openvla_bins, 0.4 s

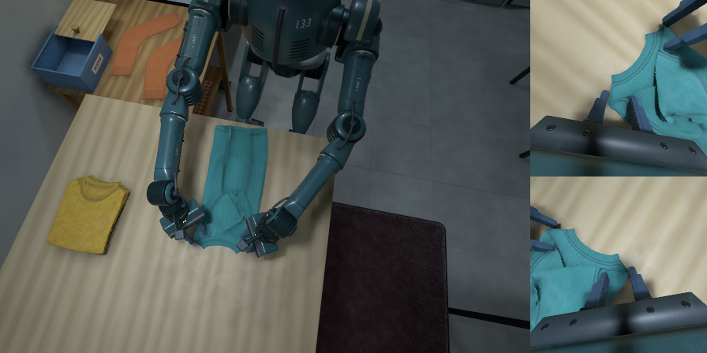R -208 181 846, 24 67 71, -82 53 -22, 36. L -53 202 845, -45 43 78, -33 -90 30, 36. Base. Camera 884, 4 -33 -94

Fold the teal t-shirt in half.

128 127 128 129 129 128 59 128 128 129 128 129 128 60 128 128 128
